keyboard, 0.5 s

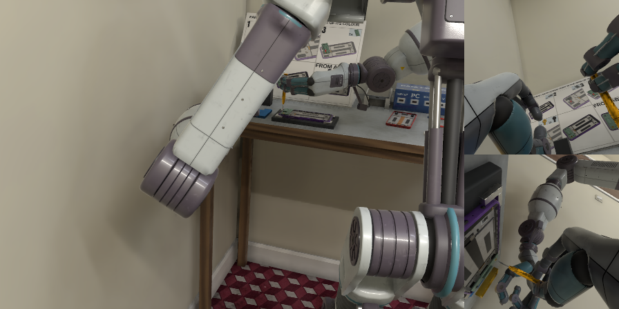R 171 317 1391, -81 9 57, -58 -2 -82, 1, tips 22 45 153, 34 66 154, 10 67 154. L 84 350 1492, 44 36 82, 4 91 -42, 3, tips 24 -41 133, 27 -75 135, 9 -54 93. Base. Camera 1254, 1 37 93, 100 -3 0

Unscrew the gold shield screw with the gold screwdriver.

R> a1 s2 e14 x1
